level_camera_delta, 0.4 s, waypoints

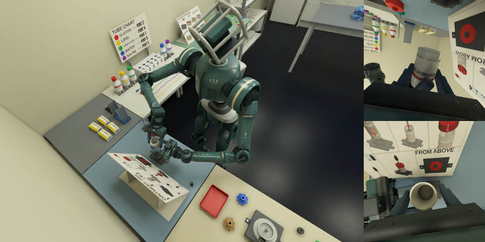R -237 886 538, -21 89 -41, -89 0 46, 72. L -235 890 540, -89 3 46, -46 0 -89, 51. Base. Camera 1060, -7 78 62, 100 8 0

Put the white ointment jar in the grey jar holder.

R500499500500500500462 L500500500499501499490 B500500500
